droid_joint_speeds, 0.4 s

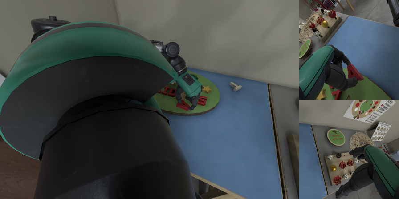R joints 119 14 -78 99 -101 100 -98, 425 67 381, 0 0 -100, 100 0 0, 96, tips 15 -12 123, 21 106 124, 4 106 125, -13 107 122, -28 104 102. L joints 92 116 -105 129 114 -55 -66, 278 349 83, 1 0 -100, -44 90 -1, 23, tips 15 -20 124, 15 -70 125, 7 -45 63, -10 -43 56, -22 -41 51. Torso joints 287. Base. Head 71 47. Camera 60 75 500, 16 64 -75, 94 -33 -8

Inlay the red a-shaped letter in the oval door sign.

[0.00, 0.00, 0.00, 0.00, 0.00, 0.00, 0.00, 0.00, 0.000, 0.000, 0.000, 0.000, 0.000, 0.000, 0.000, 0.000, 0.000, 0.000, 0.000, 0.000, 0.000, 0.000, 0.000, -0.21, 0.26, 0.06, 0.21, -0.82, 0.68, 1.58, 0.92, 0.000, 0.000, 0.000, 0.000, 0.000, 0.000, 0.000, 0.000, 0.000, 0.000, 0.000, 0.000, 0.000, 0.000, 0.000, 0.000, 0.000, 0.000, 0.000, 0.00, 0.00]
